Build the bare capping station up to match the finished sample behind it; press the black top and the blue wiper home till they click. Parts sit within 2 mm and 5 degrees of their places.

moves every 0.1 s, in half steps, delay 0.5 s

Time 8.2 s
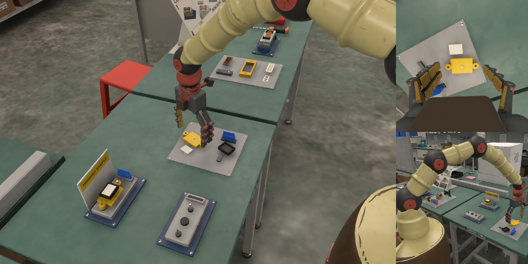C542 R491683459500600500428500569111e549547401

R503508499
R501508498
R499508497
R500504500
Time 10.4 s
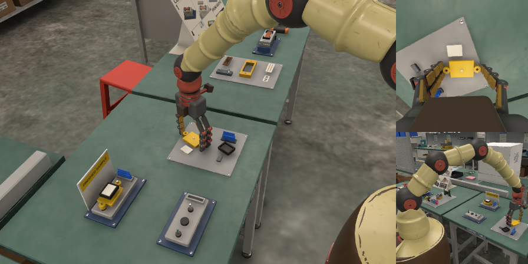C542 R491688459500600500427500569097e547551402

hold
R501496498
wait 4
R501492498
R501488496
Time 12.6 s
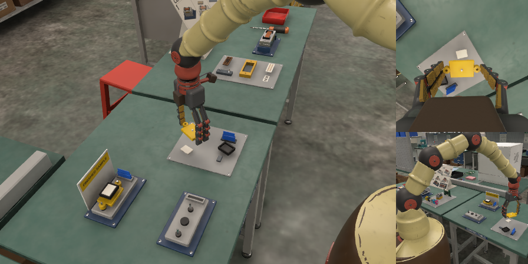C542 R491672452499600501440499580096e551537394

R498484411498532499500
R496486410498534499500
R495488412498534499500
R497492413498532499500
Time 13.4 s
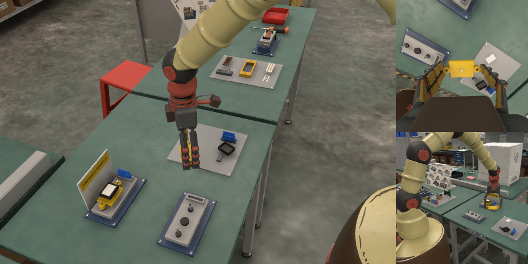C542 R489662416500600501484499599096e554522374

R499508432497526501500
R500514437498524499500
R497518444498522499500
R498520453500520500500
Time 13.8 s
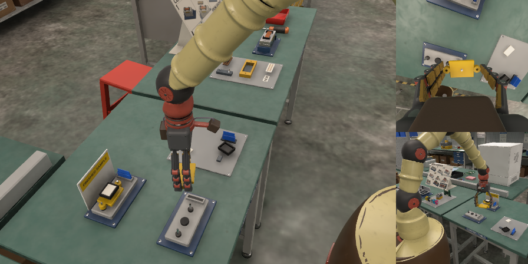C542 R488662398500600501508499600096e554518365

R499524464499516502500
R502526473499510502500
R502526486
R502522494
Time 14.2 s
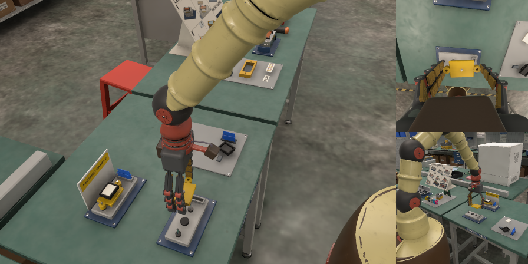C542 R487665383500600501527499596096e553518358

R503516499
R502508501
hold
hold
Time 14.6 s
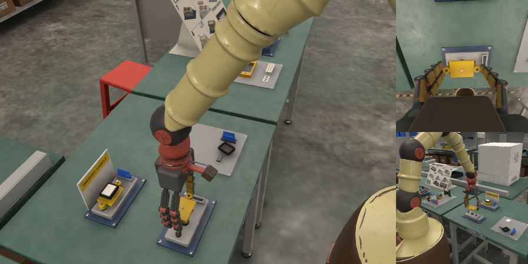C542 R486671376500600501536499593096e550520355

hold
hold
hold
hold
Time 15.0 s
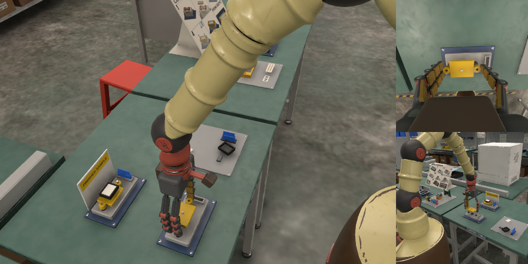C542 R486674376500600501536499593096e548522355

R504496501
R505496504
hold
hold
R502496501500502500500
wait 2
R504498501
R506500502
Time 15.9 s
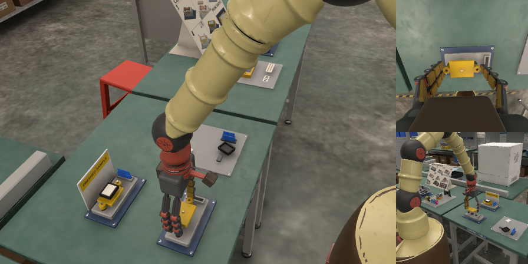C542 R486674376500600501536499593096e548522356

R506502502
R505502504
R503502503
R502504501
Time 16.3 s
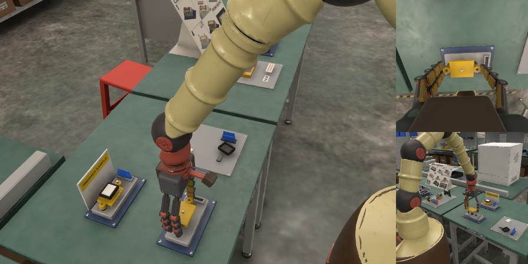C542 R486674376500600501537499593096e548522356

R502504501
R502504501
R504504501
R504504501
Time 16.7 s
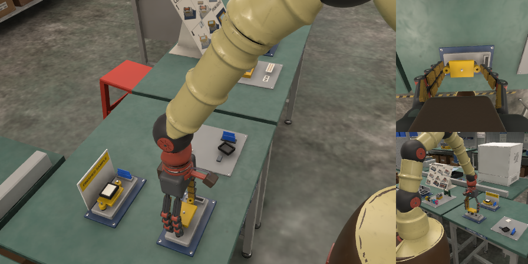C542 R487675377500600501537499593096e548523356

R504506501
R504506501
R504506501
R504506501
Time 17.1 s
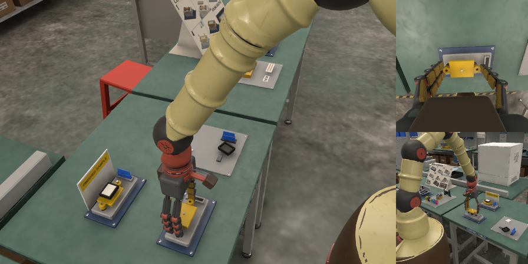C542 R486677377500600501537499593096e547524356

R504504501
R504504501
R504504501
R503504503
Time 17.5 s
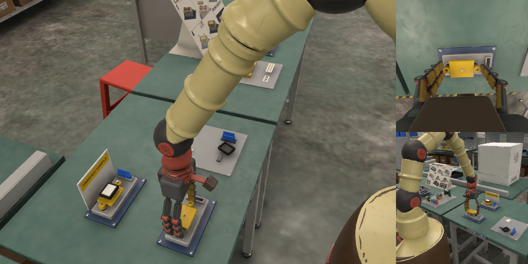C542 R486679377500600501537499593096e546525357

R503502503
hold
R503500503
hold
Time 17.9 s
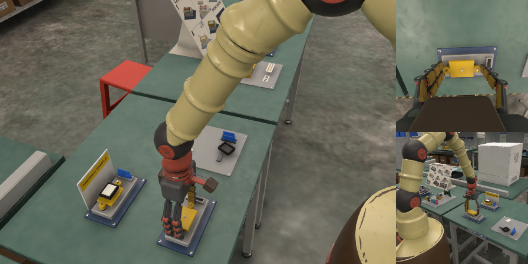C542 R486680377500600501536499593096e545526357

hold
hold
hold
hold
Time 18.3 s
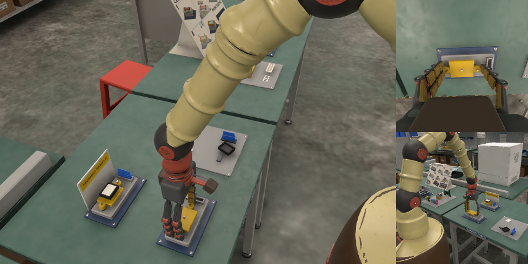C542 R486681377500600500536500593096e544526357

hold
R502496501500500500500
hold
hold
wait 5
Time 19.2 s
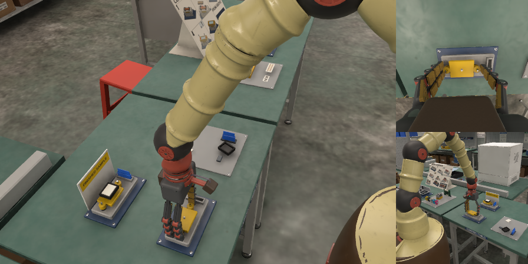C542 R486681377500600500536500593096e544527357

R502496501500500500514
R502496501500500500511
hold
hold
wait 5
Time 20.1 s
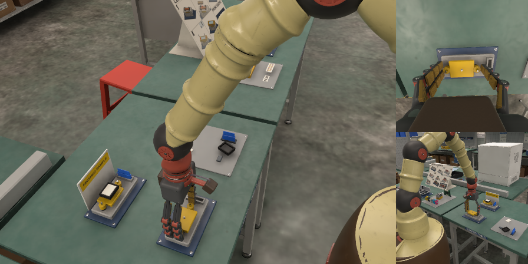C542 R486681377500600500536500593103e544527357

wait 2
R504494501
R506488502
R504476501
R504468501
R502466501
R503470499
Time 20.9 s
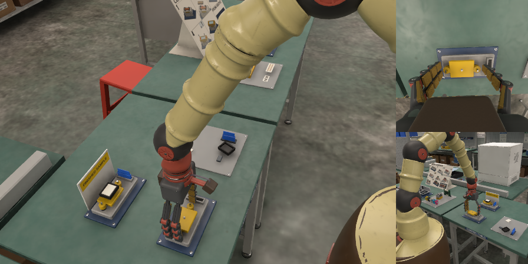C542 R486681377500600500536500593107e544527357

R501476498
R500484500
R502490501
hold
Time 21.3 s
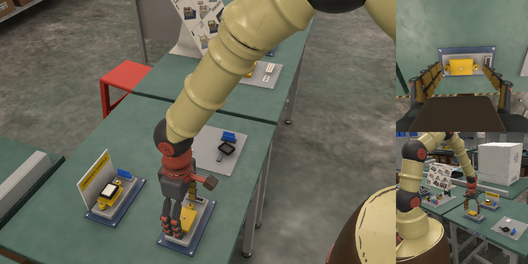C542 R487678377500600500536500593107e546524357

hold
R502496501499500502460
R503494503499502502460
R506490506500502500460
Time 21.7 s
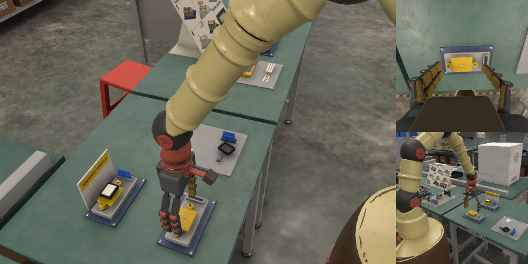C542 R486673377500600500536500593107e548522356

R511484512500502500500
R513480517500504500460
R516478528500504500460
R519480538500506500460
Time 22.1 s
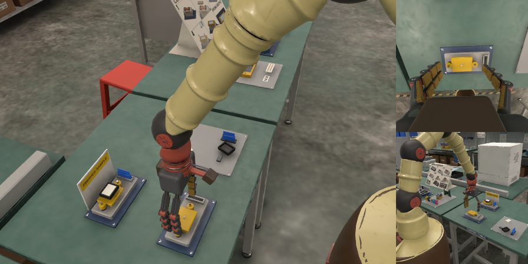C542 R486673377500600500536500593107e549521356

R524480550500508500464
R528482557500508500500
R531484565500508500500
R535488568500510500500
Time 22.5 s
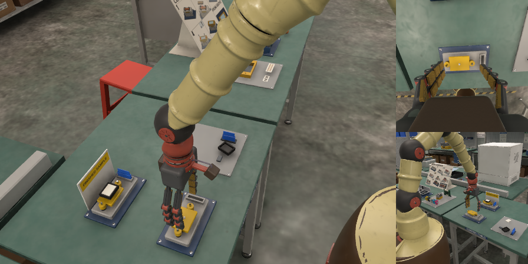C542 R488670379500600500538500592092e551520356

R535490573502512501500
R535492574503512499500
R535492579501512498500
R538494584500512500500
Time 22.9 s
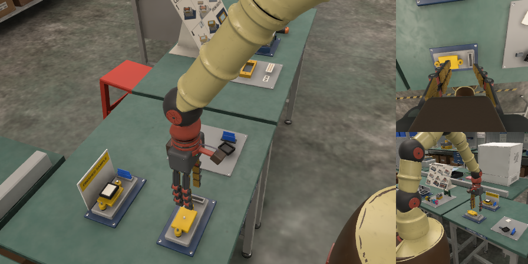C542 R492667389500600500543500590056e555518361

R541498587502512501500
R542502585503512499500
R537504579503512499500
R534508576500510500500
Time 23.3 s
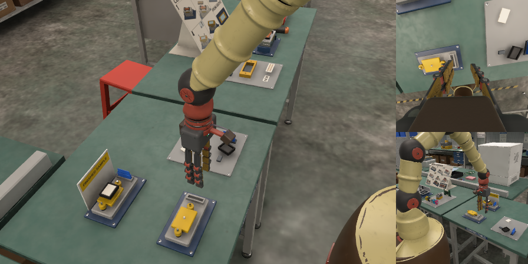C542 R499665403500600500550500587047e559517367

R533510574502510501500
R532514569503510499500
R529520560503510499500
R526526550502510501500
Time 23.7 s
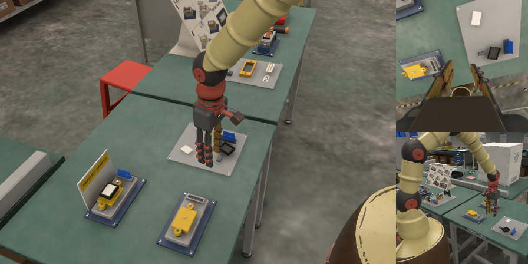C542 R507665421500600500557500582047e562519376

R522532537502508501500
R517534526502506501500
R510532516502506501500
R504526506
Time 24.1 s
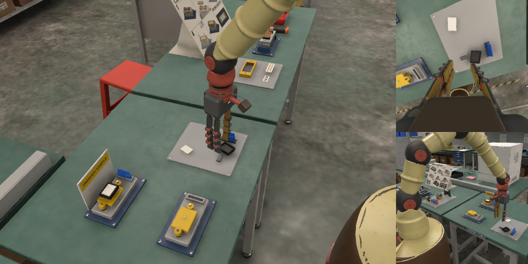C542 R513668435500600500563501578047e564523385

R503518499501502498500
R501510498
R501504498
hold
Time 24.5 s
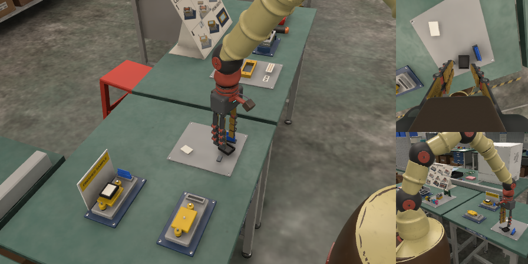C542 R518675446500600500568500574047e564528392

hold
hold
hold
hold
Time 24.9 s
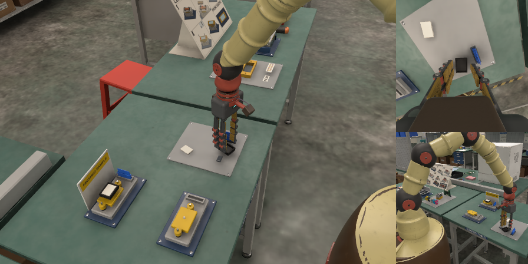C542 R518680447500600500569500572047e563531394

hold
R499498496
hold
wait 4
R501500496
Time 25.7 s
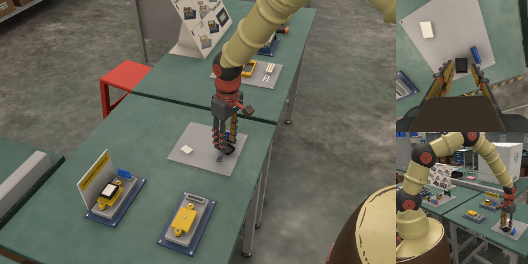C542 R518680447500600500569500572047e563531394

R501504496
R501506496
R501506498
R501506498
R501508498
R501506498
R503506497
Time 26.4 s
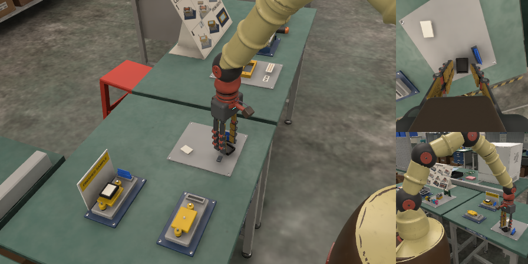C542 R518681446500600500569500572047e562532395

hold
R503500497
hold
R501498498
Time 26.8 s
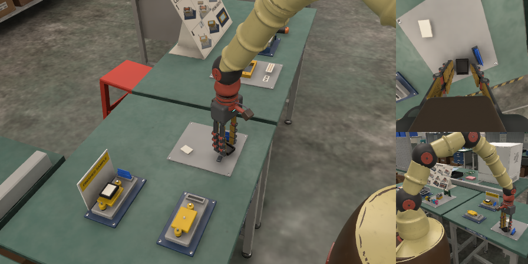C542 R518683446500600500569500572047e562533395

hold
R501496498500502500480
R501496498
hold
hold
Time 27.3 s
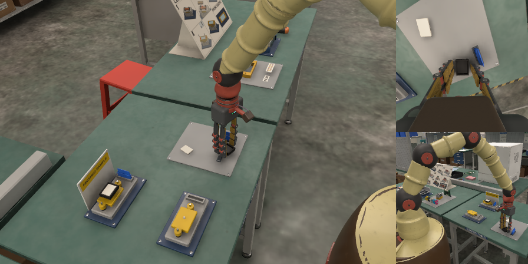C542 R518685446500600500569500572047e561534396

hold
hold
hold
hold
hold
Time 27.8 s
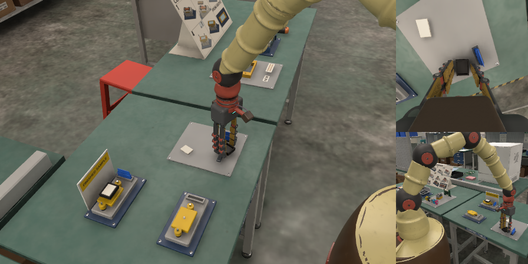C542 R518685446500600500570500572047e561534396

hold
hold
hold
R501496498502500501490
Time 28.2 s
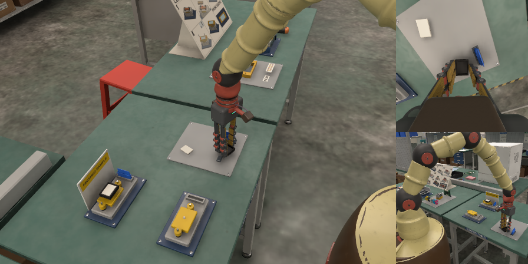C542 R518685446500600500570500572035e561534396

hold
hold
hold
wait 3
R503494499
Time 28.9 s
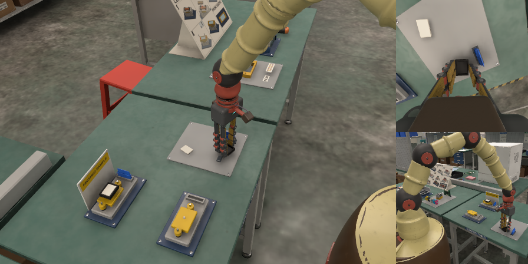C542 R518685446500600501570499572035e561534395

R503490499
R501480498
R501472496
R499462496
R498458493
R496454486498506499500
R494450475498514499500
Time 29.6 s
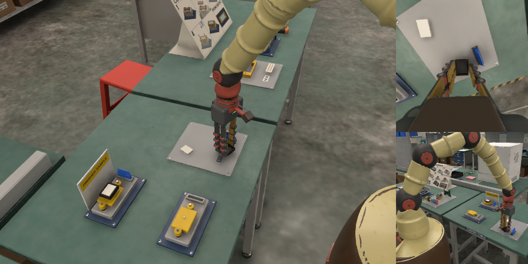C542 R518684446500600501570499572035e562533395

R486450464500522500500
R481454454500526500500
R477462442498530499500
R471466434498532499500
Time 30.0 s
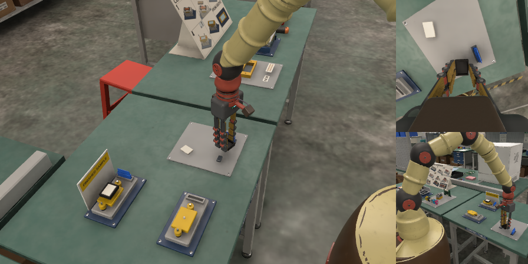C542 R518679446500600501570499572035e563529393

R469470429500534500500
R467474426499534502500
R466478424497536501500
R467484422497536501500
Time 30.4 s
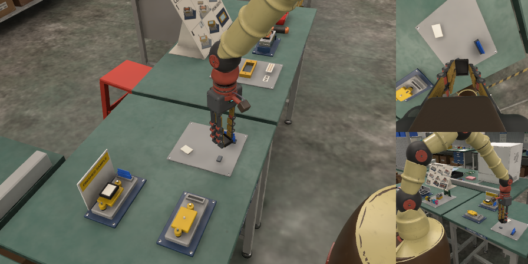C542 R515668439500600501579499561035e565523386

R465490419498536499500
R466494417500536500500
R465494419499538502500
R467496422497536501500
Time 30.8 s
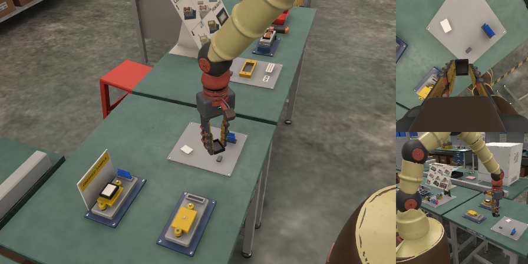C542 R508662425500600501592499540035e564518376

R470500425497534501500
R470502431497532501500
R472508436499532502500
R475512441499530502500
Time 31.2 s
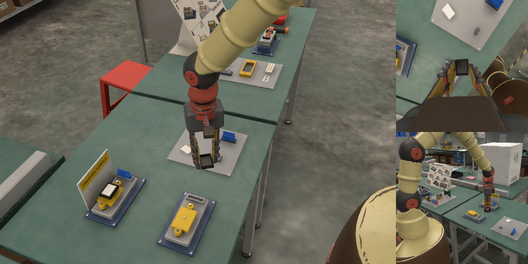C542 R501661408501600501599499515035e562516368

R479518447497526501500
R481520454497524501500
R486524464499520502500
R492526472500514500500
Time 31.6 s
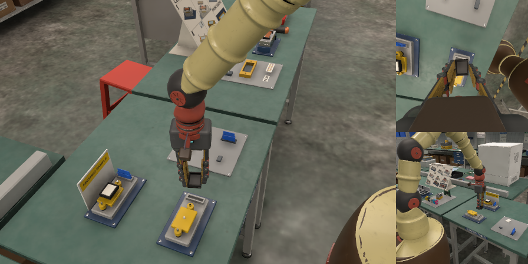C542 R494661393501600501599500489035e558515360

R497526482
R501522492499502502500
R501514498
R503508499
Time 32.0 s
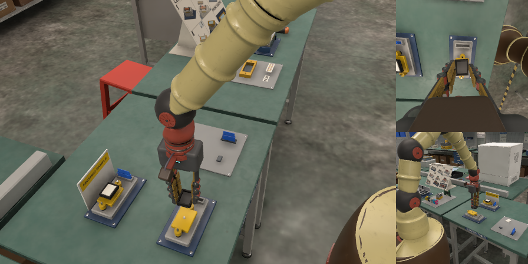C542 R488665381500600500595500470035e554517356

hold
hold
hold
hold
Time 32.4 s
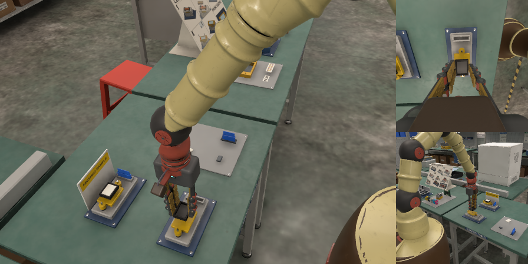C542 R487671377501600500593500464035e550521355

hold
hold
hold
hold
hold
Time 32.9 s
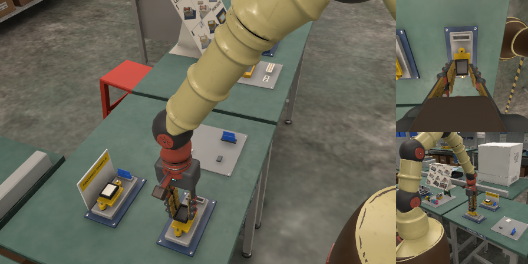C542 R487672377500600500593500464035e549521355

hold
R504496501
R505496504
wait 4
R502498501
R502500501
hold
R504500501
R504502501
R502502501
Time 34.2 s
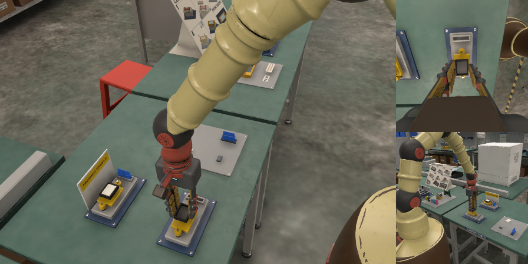C542 R487672377500600500593500464035e549521355

R502502501
hold
R504500501
R504500501
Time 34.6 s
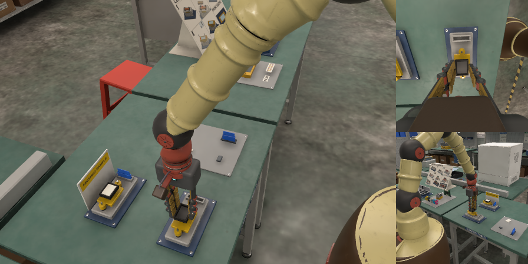C542 R487673377500600500593500464035e549522356

R504502501
R502502501
R504502501
R504502501
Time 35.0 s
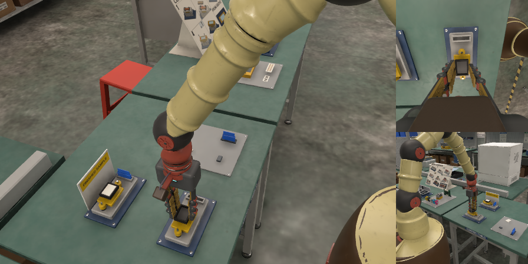C542 R487674377500600500593500464035e549522356

hold
hold
hold
hold
